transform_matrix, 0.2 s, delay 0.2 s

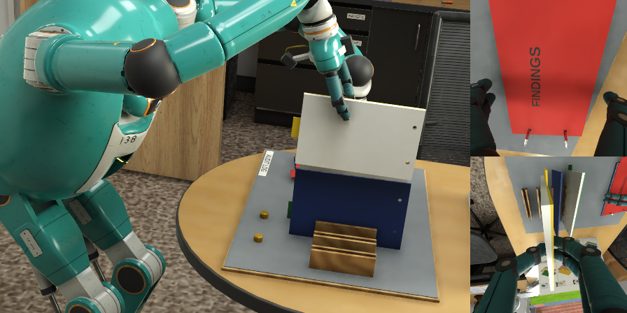R 628 -102 1040, 33 18 -93, -26 96 10, 1, tips 0 -9 145, 12 9 146, -12 10 146. L 547 267 765, 1 -1 -100, -36 93 -2, 126, tips 0 90 136, 12 -88 138, -12 -88 138. Base. Camera 971 -1397 1521, -36 84 -40, 91 42 6
right matrix: -0.906 -0.264 0.330 0.628 -0.213 0.960 0.184 -0.102 -0.365 0.096 -0.926 1.040; gripper: 0.001; thumb: 0.000 -0.009 0.145; index: 0.012 0.009 0.146; middle: -0.012 0.010 0.146
left matrix: -0.932 -0.363 0.008 0.547 -0.363 0.932 -0.013 0.267 -0.003 -0.015 -1.000 0.765; gripper: 0.126; thumb: 0.000 0.090 0.136; index: 0.012 -0.088 0.138; middle: -0.012 -0.088 0.138
base: 0.000 0.000 0.000

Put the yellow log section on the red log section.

right matrix: -0.912 -0.289 0.292 0.609 -0.196 0.931 0.309 -0.035 -0.361 0.224 -0.905 1.032; gripper: 0.000; thumb: 0.000 0.022 0.124; index: 0.012 -0.016 0.132; middle: -0.012 -0.014 0.133
left matrix: -0.925 -0.377 0.037 0.547 -0.379 0.920 -0.097 0.262 0.003 -0.104 -0.995 0.826; thumb: 0.000 0.091 0.135; index: 0.012 -0.088 0.136; middle: -0.012 -0.088 0.137
